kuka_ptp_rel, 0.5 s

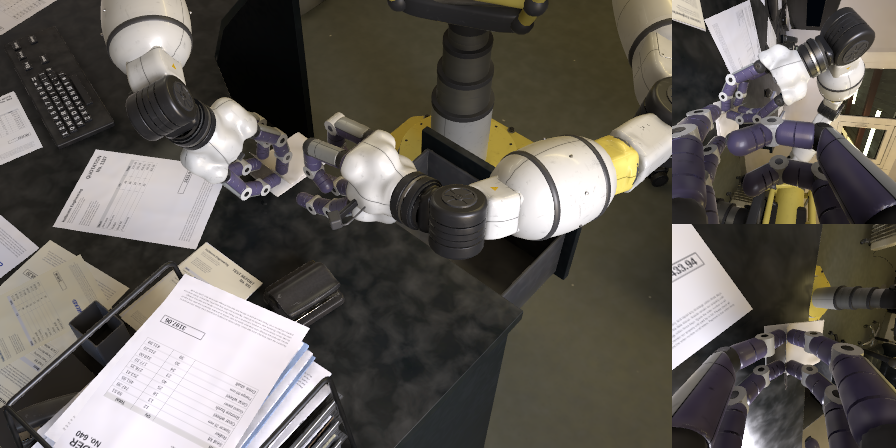R joints 121 24 -127 70 -31 95 56, 709 -231 762, -49 21 -85, -78 34 53, 0, tips 29 -8 235, 29 17 236, -29 14 235, -29 -10 235. L joints 93 18 -78 59 -20 75 -77, 779 -100 941, -39 -90 -18, -6 -16 98, 51, tips 29 -41 152, 29 -117 235, -29 -117 234, -29 -34 156. Torso joints 319. Camera 1645 353 1938, -56 -26 -78, -36 93 -6

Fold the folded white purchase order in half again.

R: PTP_REL {A1 -0.14, A2 -0.41, A3 0.21, A4 -1.83, A5 0.02, A6 1.32, A7 -0.58}
R: GRIP(45.7)
R: SET_thumb({thumb_x 0.0, thumb_y -40.4, thumb_z 5.0})
R: SET_index({index_x 0.0, index_y 37.6, index_z 7.3})
R: SET_middle({middle_x 0.0, middle_y 38.7, middle_z 7.3})
R: SET_ring({ring_x 0.0, ring_y -42.8, ring_z 7.4})
L: GRIP(51.1)
